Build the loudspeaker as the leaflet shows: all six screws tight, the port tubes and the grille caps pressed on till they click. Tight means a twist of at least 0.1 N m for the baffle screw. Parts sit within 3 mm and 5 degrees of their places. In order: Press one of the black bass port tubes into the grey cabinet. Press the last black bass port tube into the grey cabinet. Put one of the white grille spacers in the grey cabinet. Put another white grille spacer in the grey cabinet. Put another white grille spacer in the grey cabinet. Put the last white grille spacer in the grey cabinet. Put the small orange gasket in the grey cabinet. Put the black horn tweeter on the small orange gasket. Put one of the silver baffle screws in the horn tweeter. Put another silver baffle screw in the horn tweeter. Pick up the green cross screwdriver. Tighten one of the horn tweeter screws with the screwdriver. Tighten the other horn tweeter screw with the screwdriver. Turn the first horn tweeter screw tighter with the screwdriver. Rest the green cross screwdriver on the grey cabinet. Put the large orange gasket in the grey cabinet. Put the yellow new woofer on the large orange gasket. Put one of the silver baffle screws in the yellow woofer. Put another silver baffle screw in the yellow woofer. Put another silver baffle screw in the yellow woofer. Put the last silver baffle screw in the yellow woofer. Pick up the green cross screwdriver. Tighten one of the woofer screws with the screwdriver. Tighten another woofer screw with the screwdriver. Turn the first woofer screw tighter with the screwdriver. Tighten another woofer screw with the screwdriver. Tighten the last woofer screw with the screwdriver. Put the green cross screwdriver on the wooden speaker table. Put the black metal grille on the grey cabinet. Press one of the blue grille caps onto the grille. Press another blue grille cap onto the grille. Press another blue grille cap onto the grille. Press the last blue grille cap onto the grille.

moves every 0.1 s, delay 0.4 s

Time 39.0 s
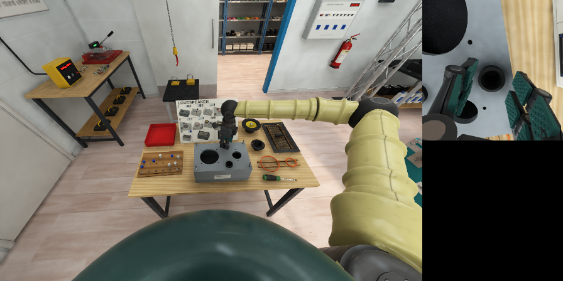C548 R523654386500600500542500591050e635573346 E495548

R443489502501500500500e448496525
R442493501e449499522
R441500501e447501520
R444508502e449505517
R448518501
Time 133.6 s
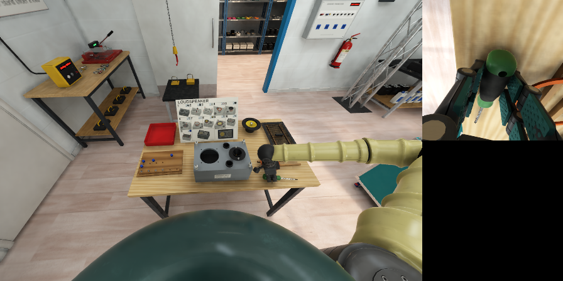C548 R588687350536593498506500600032e668581311 E495548

R489470501500493508500
R482463502500489512500
R477458503499486515500e512491477
R475456504498485516500
R475455503497484517500
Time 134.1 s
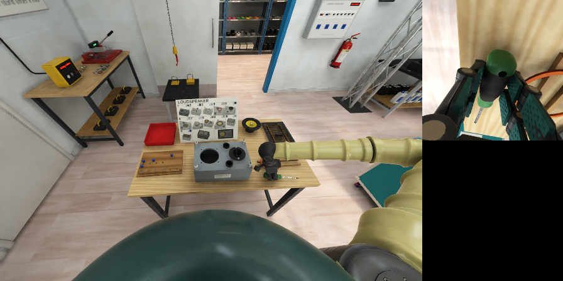C548 R588682350534594498505500600032e669578308 E495548

R474455504496484518500
R474455503495484518500
R473457504493483518500
R470460504492482519500e497495504
R468463504490481519500e494496512
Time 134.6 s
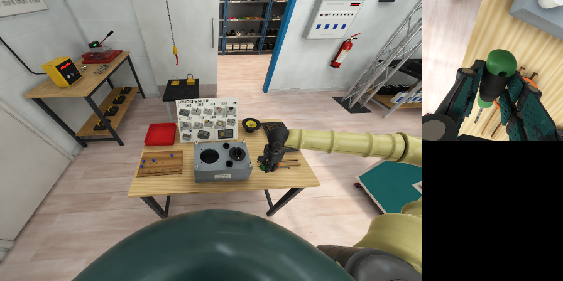C548 R576660352508600502479500598032e675572297 E495548

R468465504488480519500e490496520
R468464504487480518500
R468464504486480517500
R468465503484480516500
R468465503483480515500
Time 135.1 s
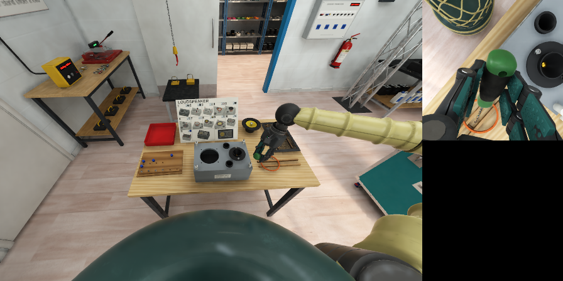C548 R561637353477596486449500586032e675568297 E495548

R467468503481479514500e467501548
R465474504479478513500e461507553
R466486504478479512500
R469497503479480509500
R475504502483483507500
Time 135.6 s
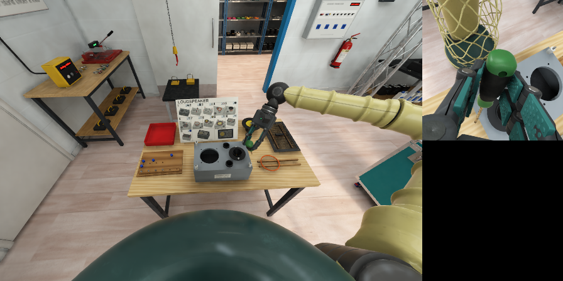C548 R545618355462578451421500562032e665564314 E495548

R481505501488488504500
R489504500493493502500
hold
R499500500499500500500
hold
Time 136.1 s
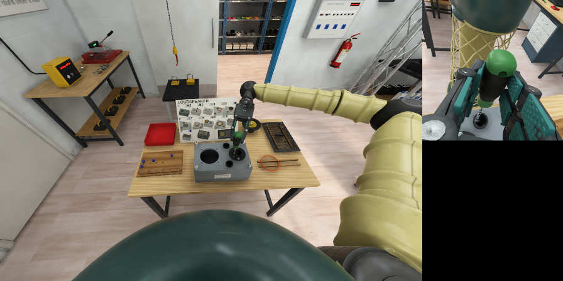C548 R529612357475548416404500529032e644570339 E495548

R499500500
hold
R499501499
R500507499
R501515499
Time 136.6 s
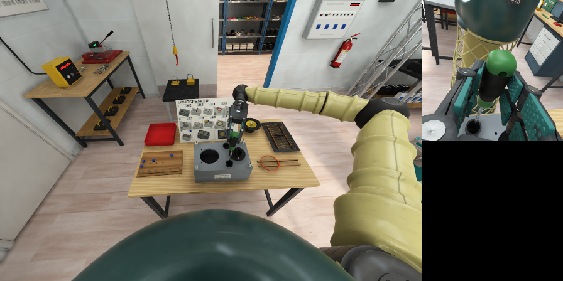C548 R527613357479541411403500523032e639572344 E495548

R500524500
R500531500
R499536500e497520502
R499538500
R500535500
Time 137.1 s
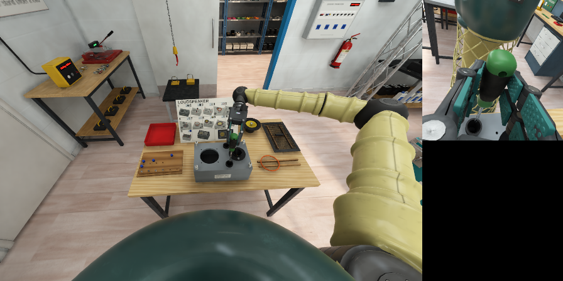C548 R527616357479541411403500523032e639573344 E495548

R500529500
R499521499
R499516499
R499512500
R499510500
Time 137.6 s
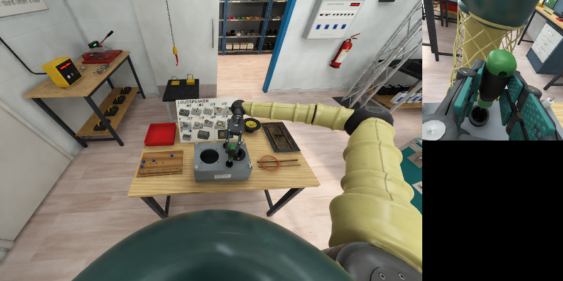C548 R527635357479541411403500523032e637582345 E495548

R499508500
R500505500
R500502499
hold
hold
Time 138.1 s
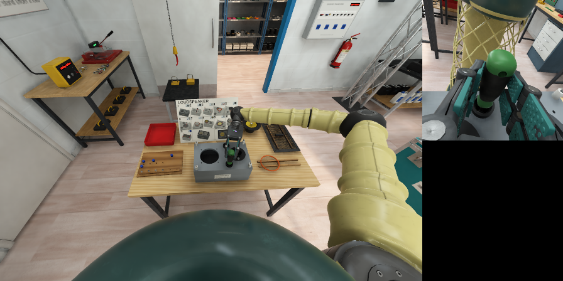C548 R527644357479541411403500523032e636585346 E495548

hold
R500500500500500500522
hold
hold
R499500500
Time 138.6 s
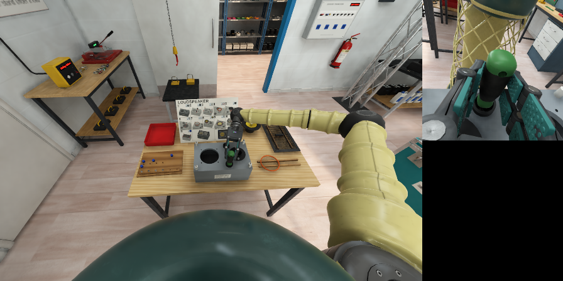C548 R527646357479541411403500523032e635586346 E495548

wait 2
R500499499503500499500
R499499499507500498500
R499498498514500497500e506490496
R499498497521500495500
R499497496528500493500
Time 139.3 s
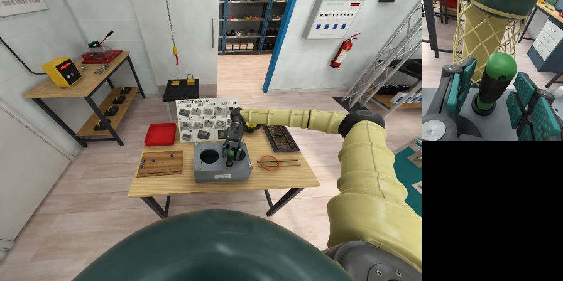C548 R527646357479541411403500523054e635586346 E495548

R499496496533500492500
R498496496536500492500e512468489
R498496497536500491500e509473491
R499496498534500492500e505474493
R500496498531500493500e502477495
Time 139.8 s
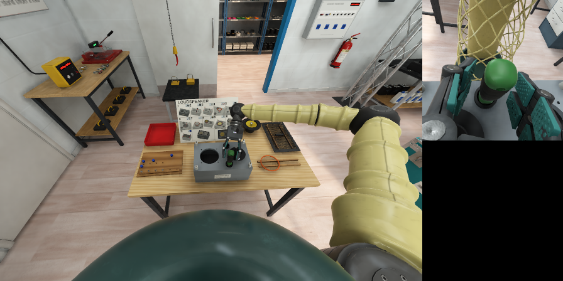C548 R526645356483567428403500523054e640577343 E495548

R500496498525500494500e500484498
R499496498518500496500e496489501
R499498499510500497500e498496502
hold
R500501500501500500500
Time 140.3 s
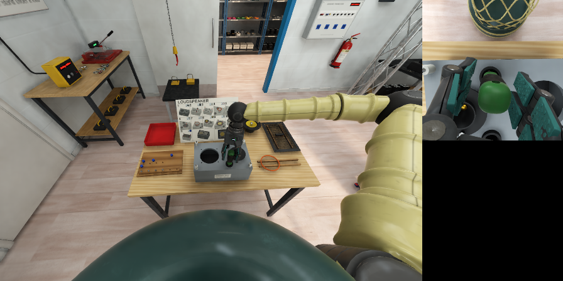C548 R526643354496598482403500523054e644562339 E495548

R499501500
hold
R499499500498500500500
R500500502495500501500
R500500503495500501500
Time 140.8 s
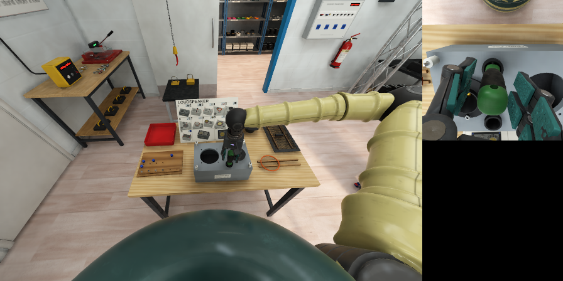C548 R526643354500600500403500523054e643560339 E495548

R500500502
hold
hold
R500500500500500500460
R501500500500500500460
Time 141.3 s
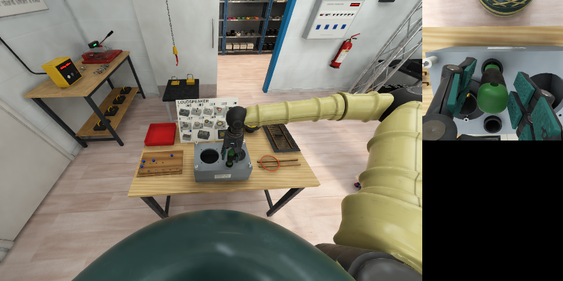C548 R526643355499600495403500523054e643561339 E495548

R501500500500500500460
R500500500500500500469
hold
R500500500
hold
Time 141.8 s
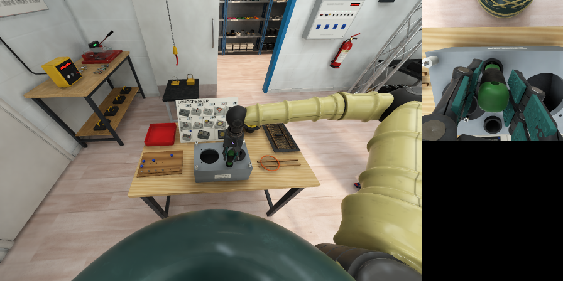C548 R526643355498600495403500523031e643561339 E495548

hold
R500499499502500499500
R499498497505500498500
R499491497505500498500
R499481498
R499469499e501486496
R499458499e502482494
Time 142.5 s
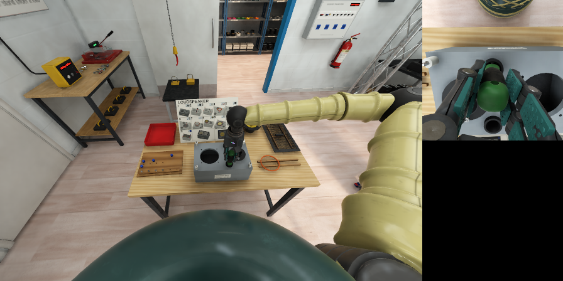C548 R526643355498600495403499523031e644560338 E495548

R500449500500497500500e504476491
R502443500500493500500e504475489
R506452500500482500500e507483488
R512475501499466500500e511497488
R516493503499456500500e512507489
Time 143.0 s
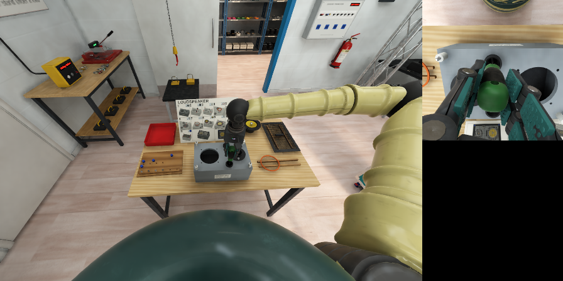C548 R526630354500600500403500523031e644554337 E495548

R518499504499453500500e514510488
R517498503500453500500e515509487
R515497501500457500500e511508489
R513497501500463500500e510507490
R510498502500471500500e508505492
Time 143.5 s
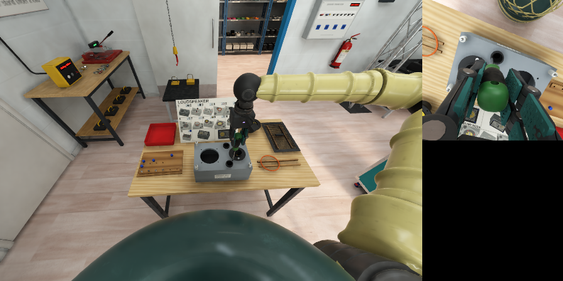C548 R531612354500600500403500478031e649548331 E495548

R507499502500479500500e505504495
R504499500500489499500
hold
hold
R499500500500500500500
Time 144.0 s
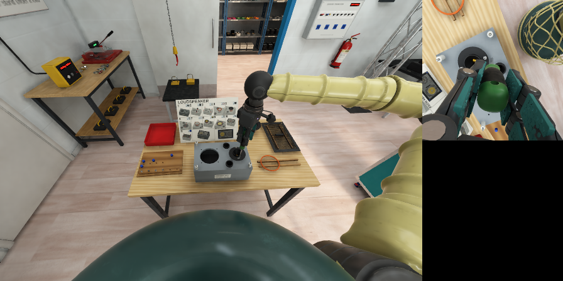C548 R538611356500600500439500421031e655552325 E495548

R499500502
R498503510
R497506516
R497508512
R498507504
